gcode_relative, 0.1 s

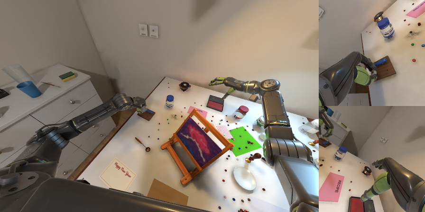R 660 -250 167, 28 41 -87, 48 73 50, 96, tips 15 -12 123, 21 106 124, 4 106 125, -13 107 122, -28 104 102. L 515 201 57, 7 0 -100, -97 23 -7, 11, tips 15 -31 124, 24 -55 126, 6 -60 125, -10 -41 60, -22 -40 55. Base. Head 10 48. Camera 101 13 593, 66 12 -74, 17 -98 0

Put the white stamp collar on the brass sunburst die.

T2 G91 G1 X2.9 Y4.9 Z-0.9 A0.0 B0.0 C0.0 S0.0
